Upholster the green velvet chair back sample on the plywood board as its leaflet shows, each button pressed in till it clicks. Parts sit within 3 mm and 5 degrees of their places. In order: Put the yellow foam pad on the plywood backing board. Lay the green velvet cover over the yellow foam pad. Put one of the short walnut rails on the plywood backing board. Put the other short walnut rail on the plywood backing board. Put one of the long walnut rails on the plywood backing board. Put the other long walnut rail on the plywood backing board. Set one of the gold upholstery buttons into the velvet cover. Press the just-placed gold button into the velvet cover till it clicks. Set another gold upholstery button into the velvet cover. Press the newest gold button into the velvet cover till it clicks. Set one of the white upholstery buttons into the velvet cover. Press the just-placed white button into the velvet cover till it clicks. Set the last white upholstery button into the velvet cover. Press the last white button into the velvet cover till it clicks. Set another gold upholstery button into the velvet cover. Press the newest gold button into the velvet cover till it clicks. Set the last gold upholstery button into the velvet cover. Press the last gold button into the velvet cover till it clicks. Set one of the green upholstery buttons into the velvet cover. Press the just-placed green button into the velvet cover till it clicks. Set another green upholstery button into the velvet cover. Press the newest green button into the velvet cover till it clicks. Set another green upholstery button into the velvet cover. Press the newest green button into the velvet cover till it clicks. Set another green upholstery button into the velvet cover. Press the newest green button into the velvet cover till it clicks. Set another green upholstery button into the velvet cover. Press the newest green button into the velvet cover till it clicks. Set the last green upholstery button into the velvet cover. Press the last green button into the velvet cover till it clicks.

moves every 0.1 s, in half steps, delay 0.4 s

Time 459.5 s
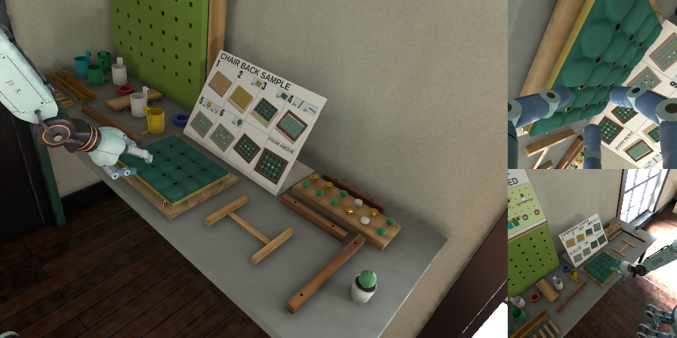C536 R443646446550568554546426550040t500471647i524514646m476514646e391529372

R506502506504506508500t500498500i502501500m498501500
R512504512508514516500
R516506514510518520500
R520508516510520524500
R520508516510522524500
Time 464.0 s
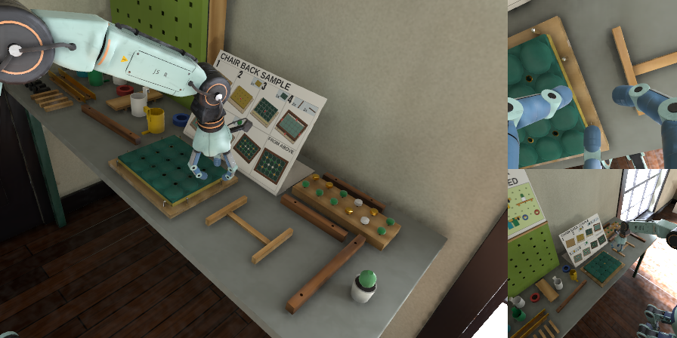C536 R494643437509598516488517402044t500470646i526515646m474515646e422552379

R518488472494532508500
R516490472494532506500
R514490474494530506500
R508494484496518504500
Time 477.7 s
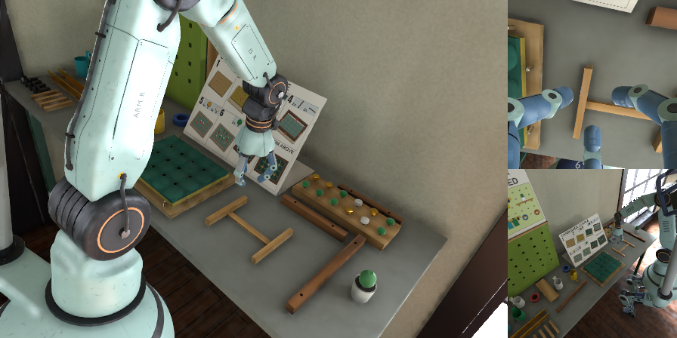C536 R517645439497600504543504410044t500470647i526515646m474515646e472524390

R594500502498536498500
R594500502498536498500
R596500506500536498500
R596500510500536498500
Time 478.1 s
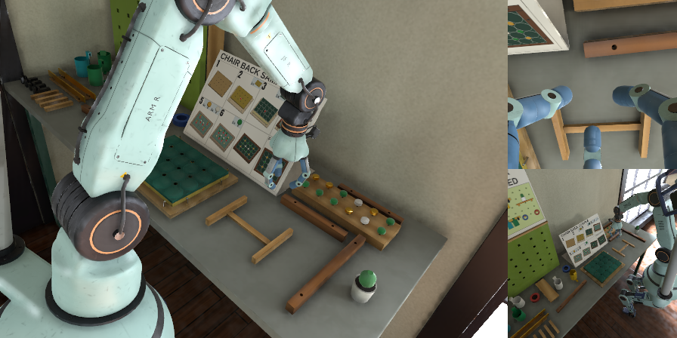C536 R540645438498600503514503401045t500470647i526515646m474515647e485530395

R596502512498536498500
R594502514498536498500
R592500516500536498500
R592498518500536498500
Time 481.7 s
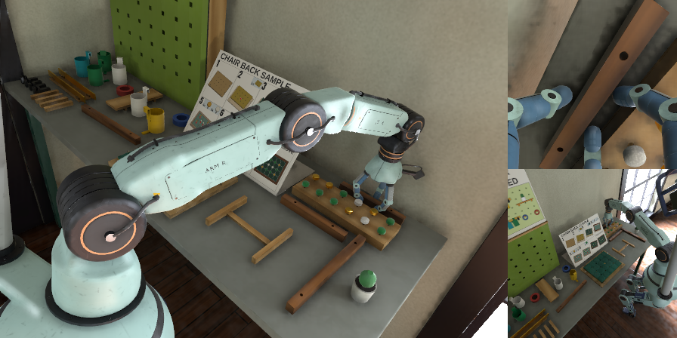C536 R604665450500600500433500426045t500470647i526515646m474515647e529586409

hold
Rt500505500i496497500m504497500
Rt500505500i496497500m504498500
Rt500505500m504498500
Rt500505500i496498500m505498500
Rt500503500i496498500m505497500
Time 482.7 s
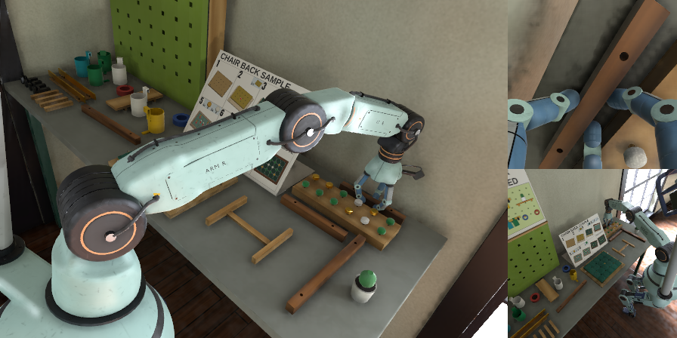C536 R604665450501600500433500426030t500478647i520512646m480512647e529586409

Rt500506498i497497498m505497498
Rt500509497i493495496m510495496
hold
Rt500508497m506495498
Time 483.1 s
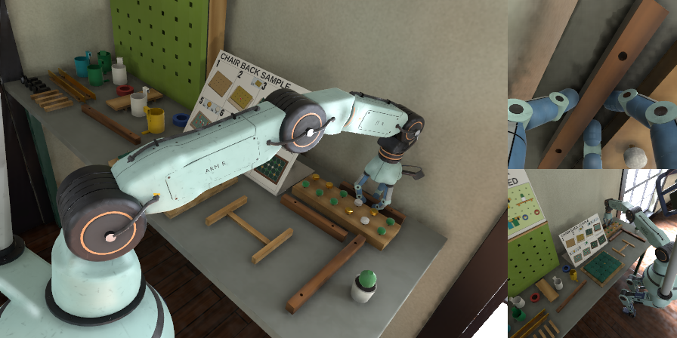C536 R604665450500600500433500426027t500476647i516510647m480511647e529586409

Rt500508497i497494498m501495499
hold
Ri499494498m500495499
hold
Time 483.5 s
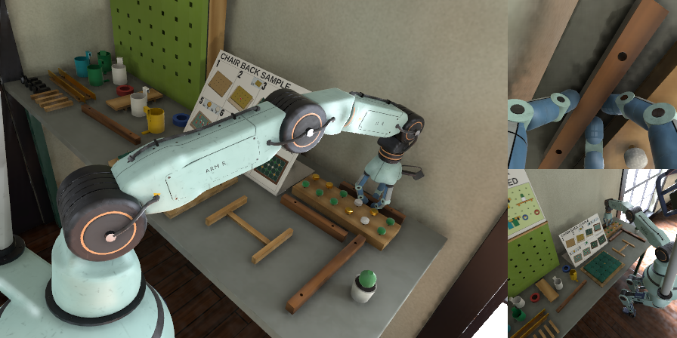C536 R604665450500600500433500426020t500478647i512510645m487510645e529586409

R500490500
R498476500i499493498m499494499
R500454498
R502432498i496496498m504496498
R486426496500494502500
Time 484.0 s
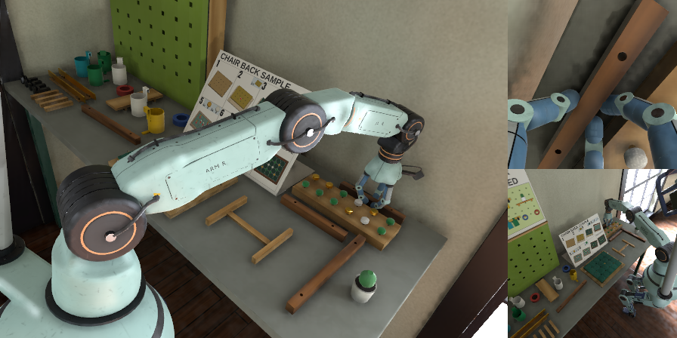C536 R604665450500600500433500426020t500478647i512509645m487509645e529586409

R456438485500482502500
R428458475502472500500
R410482470502466500500
R405496468500464500500i498495498m502496498
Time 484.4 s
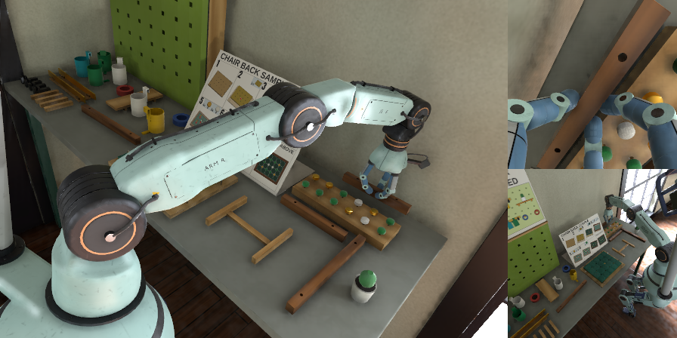C536 R603652450500600500434500425019t500478647i511509645m487509645e527580408

R405502466500462500500
R403500466500462500500
R401500468500462502500
R400498474500462502500
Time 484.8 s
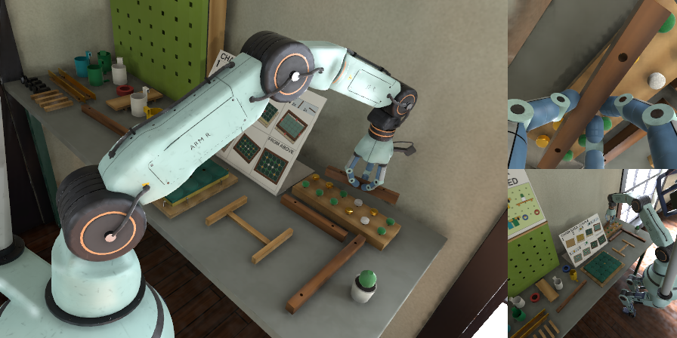C536 R585647444501600501454502411018t500478647i511509645m488509645e513554404

R400500476500462502500i499494499m501495499
R402498480502462502500
R402498486502462502500
R402498492500462502500
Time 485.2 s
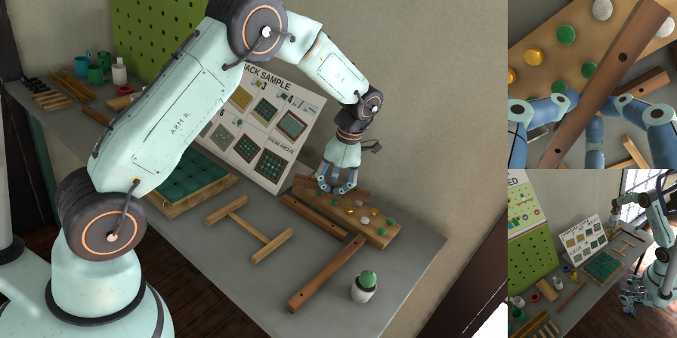C536 R564647437501600502482502402018t500478647i511509645m488509644e499539399

R404498496500462502500
R402500500500462502500
R400502506502462502500
R400502512502462502500
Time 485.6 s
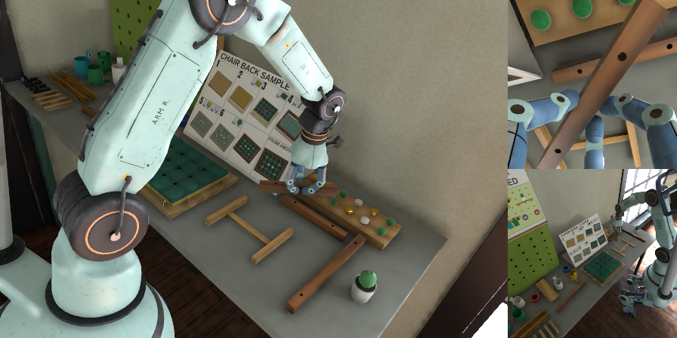C536 R542647434500600503511503401018t500478647i511509645m488509645e486530395

R402500516500462502500
R400498518500462502500
R400496516502462502500
R402500514502462502500i499494498m500495499
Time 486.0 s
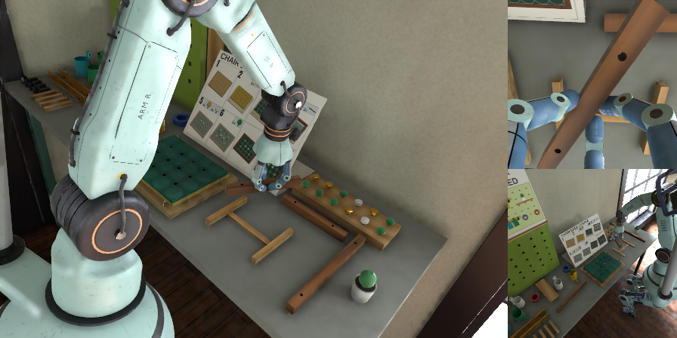C536 R521647436499600504539504408018t500478647i511509645m488509645e475524390

R406508512502466504500
R428522511502474504500
R464540507500486502500
R490540506
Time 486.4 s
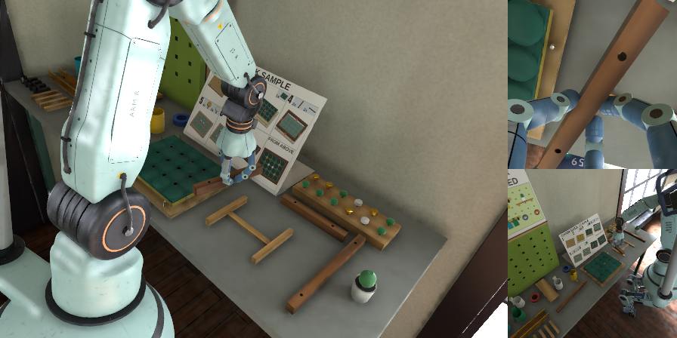C536 R499647439498600504564504423018t500478647i511509645m488509645e467521386

R498520504
hold
hold
hold
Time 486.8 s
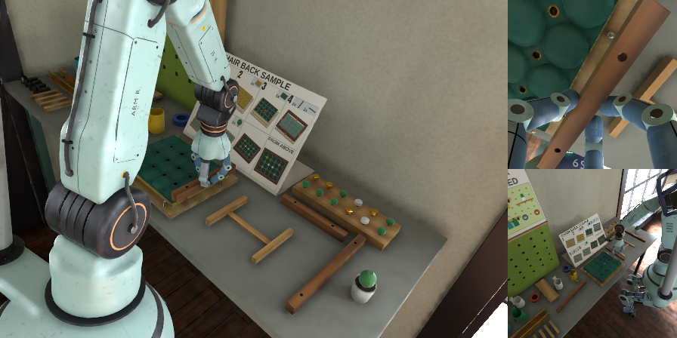C536 R489654441496600504573505432018t500477647i511509645m488509645e467523390

R502504508500498500500
R504510514498498500500i500493498m499495499
R504514512498498500500
R502514506
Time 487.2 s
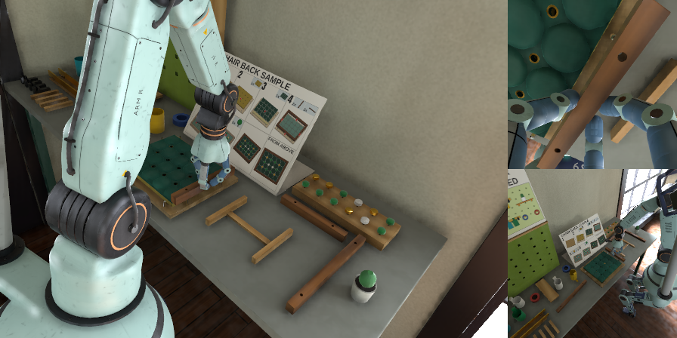C536 R488654441496600504573506432018t500477647i511509645m488509645e468523390

R500508502
hold
hold
R498502500502500500500
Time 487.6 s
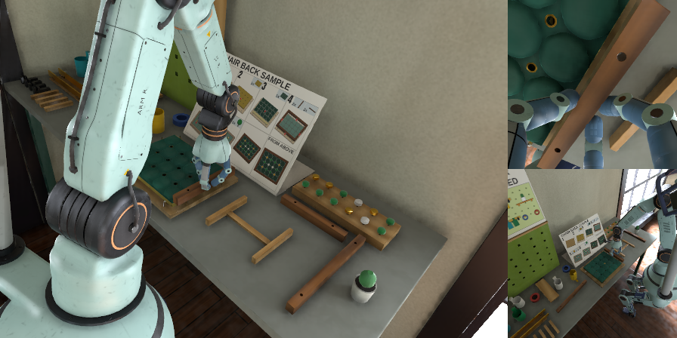C536 R489657443496600503574505433018t500477647i511508644m488509645e469525394

R496502502
Ri497496498m503497498
R498500502
R500504500
R500508500
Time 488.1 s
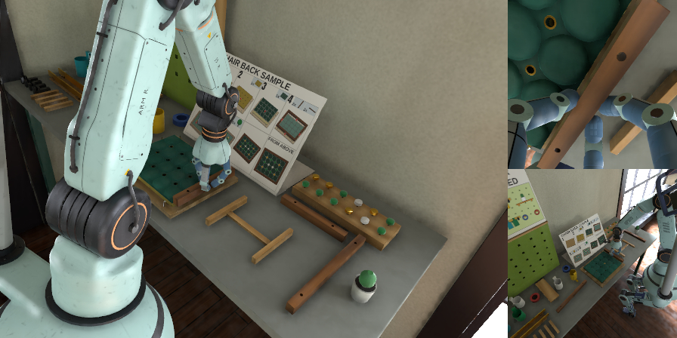C536 R489657443496600504574505433018t500477647i511508644m488509644e469525394

R500506500
hold
hold
Rt500506498i498496499m501497499
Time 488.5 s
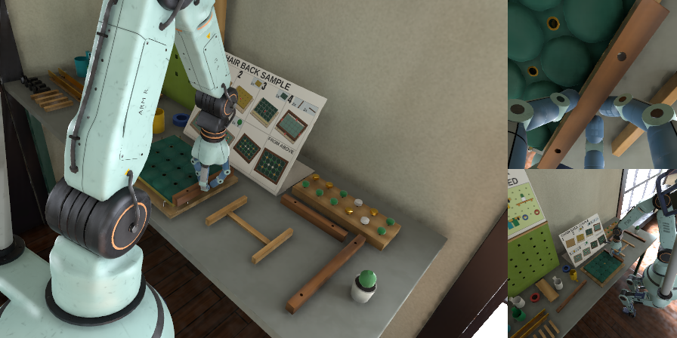C536 R488658443496600504574506433018t500478647i510509644m489509644e470525395

Rt500502500i499499500m500499500
Rt500499500i501501500m499501500
Rt500497500i503502500m497502500
Rt500496499i505502500m496502500
hold
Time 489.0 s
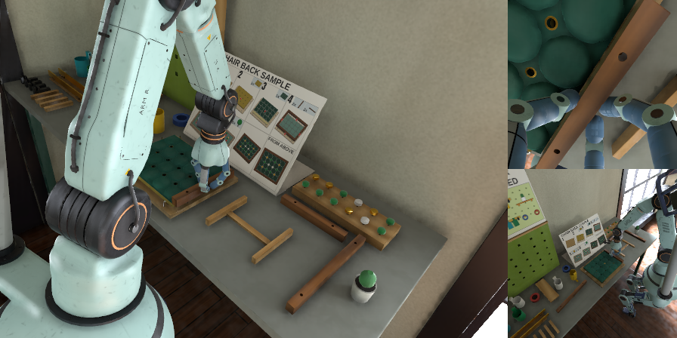C536 R488659443496600504574506433018t500477647i510509645m489509644e470525395

Rt500499499i507502501m495502501
Rt500501500i507502502m494501502
Rm494501502
R500492500i504501501
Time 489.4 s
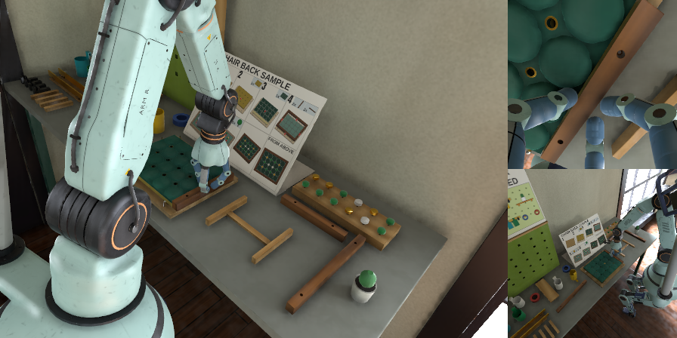C536 R488659443496600504574506433025t500474647i513511645m486511644e470525395

R500484500m497501501
R500480500i502500500
R500482500
R500488500
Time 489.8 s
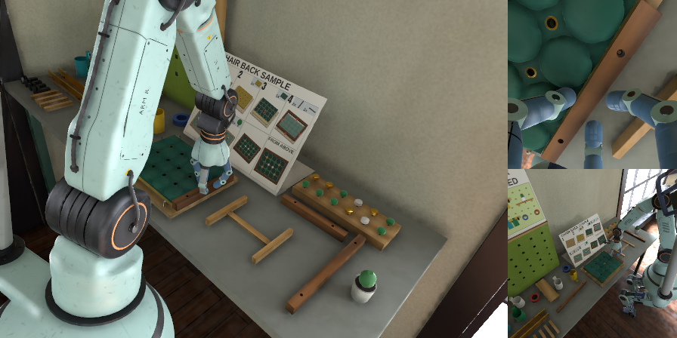C536 R488658443496600504574506433033t500474647i520513646m480512646e470525395

hold
hold
hold
R502472502500498500500t500496500i504502500m496502500
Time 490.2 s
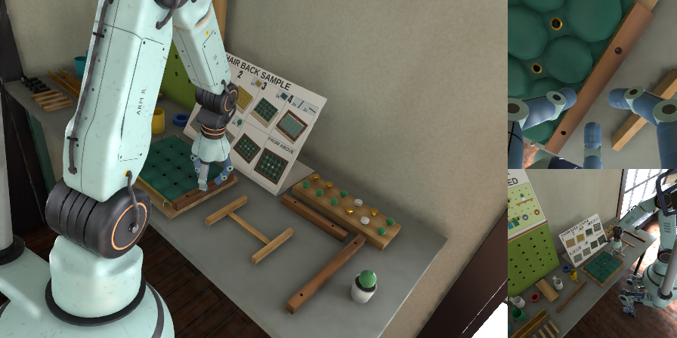C536 R488654443496600504574506433035t500474647i522513646m478513647e468524392

R510444502500494500500
R526446496500482498500
R544466495500470498500
R552484495500464498500
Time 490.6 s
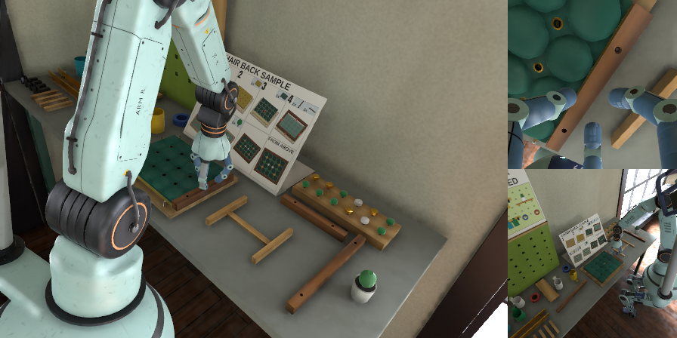C536 R488654443496600504574506433036t500474647i522513647m478513647e468524392

R554496493500464496500
R554502493500464496500
R552504493500464496500
R552502493500464496500
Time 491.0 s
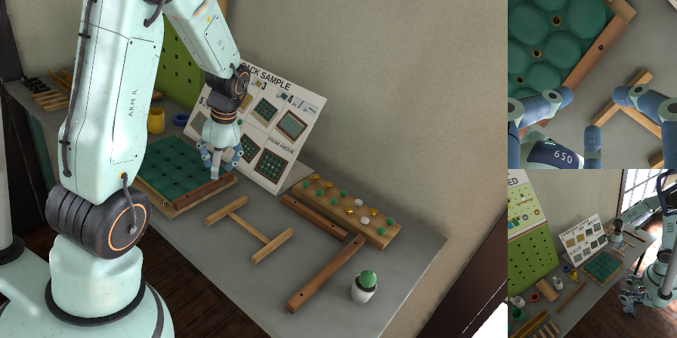C536 R497643443496600504586505449044t500470647i526515647m474515647e466521386

R552498491500464496500
R552498491500464494500
R552500493500464494500
R550502493500464496500
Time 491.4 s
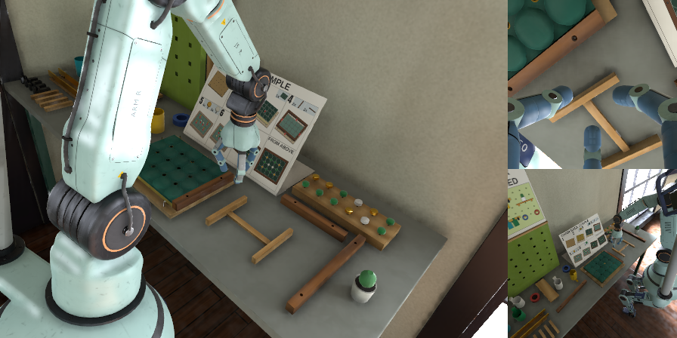C536 R508644441498600503597503475044t500470647i526515647m474515647e470523389

R550500491500464496500
R550498491500464496500
R552498493500464496500
R552500495500464496500
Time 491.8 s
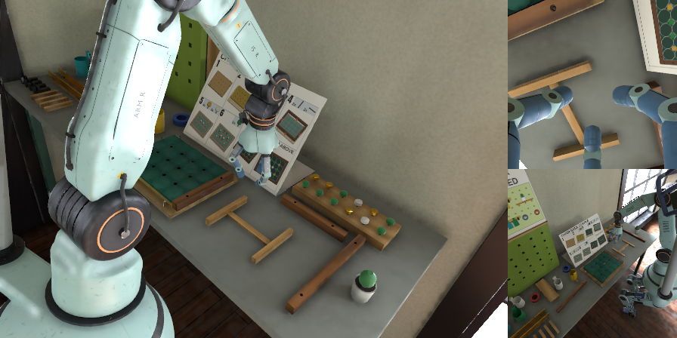C536 R520644439500600503600500502044t500470647i526515647m474515647e474524390

R552500493500464496500
R552500491500464496500
R554502491500464494500
R554502493500464494500
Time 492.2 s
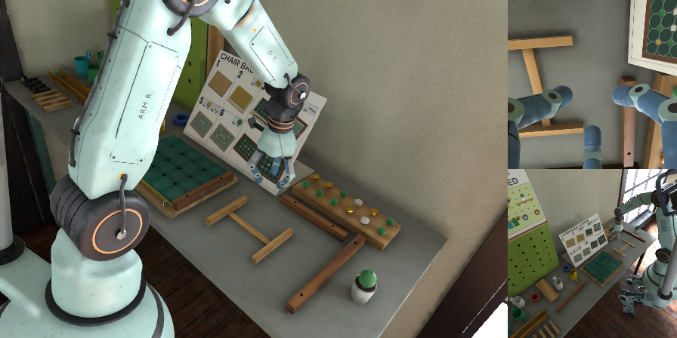C536 R530643438501600504596498526044t500470647i526515647m474515647e477526392

R554502493500464496500
R554506493500464496500
R550514493500466496500
R536530495500474496500
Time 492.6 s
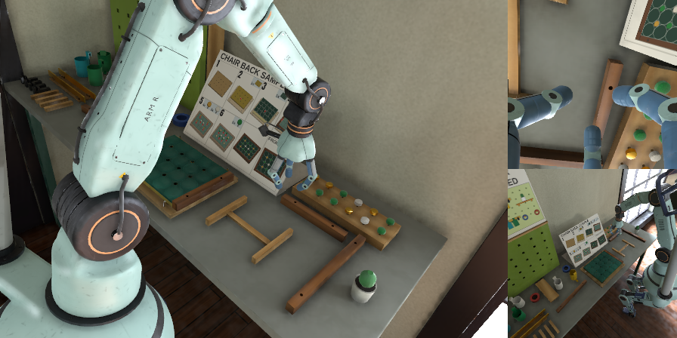C536 R543644436503600505584495555044t500470647i526515647m474515647e484529394

R518544498500486498500
R508532500
R502512500
R500502500
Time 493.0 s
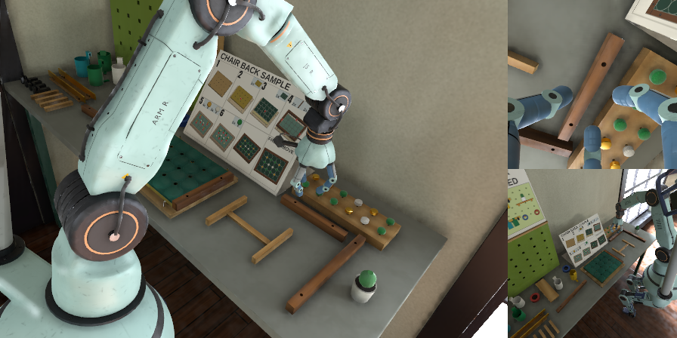C536 R553647434504600506568493573044t500470647i526515647m474515647e491533396

hold
R502502500
R516512494
R530524491
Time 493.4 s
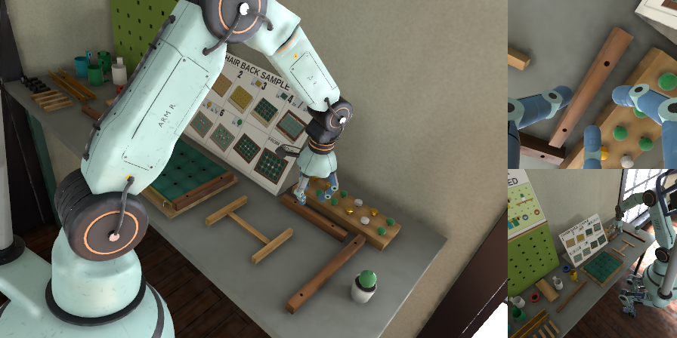C536 R554652434504600506566493575044t500470647i526515647m474515647e493534397

R528532490
R518536494
R510532498
R504532500
R500530500
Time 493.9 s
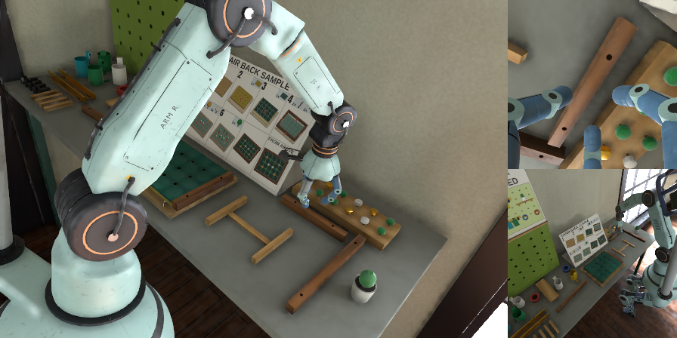C536 R559655433504600506566493575044t500470647i526515647m474515647e498538398

R498526500
R498516500
hold
hold
